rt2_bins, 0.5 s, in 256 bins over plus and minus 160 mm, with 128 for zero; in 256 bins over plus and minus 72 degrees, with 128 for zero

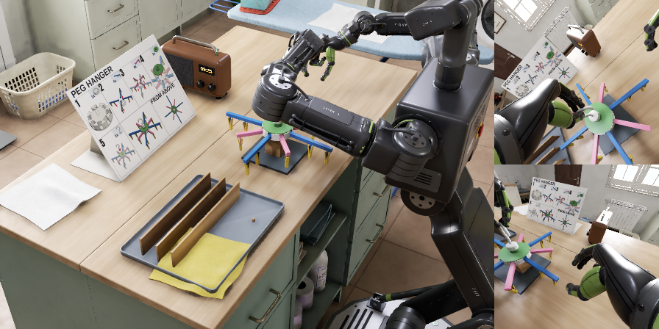R 482 -277 172, 0 50 -86, 98 15 9, 38, tips 15 20 124, 24 73 125, 7 74 125, -9 40 66, -21 39 60. L 493 -44 217, 0 1 -100, -98 19 0, 2, tips 16 -36 124, 24 -53 126, 6 -53 124, -10 -42 56, -22 -41 51. Base. Camera -228 1393 1162, 40 -69 -60, -87 -50 0

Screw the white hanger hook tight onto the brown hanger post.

0 128 128 128 128 128 128 152 128 128 128 128 128 128 128 128 128 128 128 128 128 128 128 128 128 127 128 128 63 255 128 128 128 128 128 128 128 128 128 128 128 128 128 128 128 128 128 128
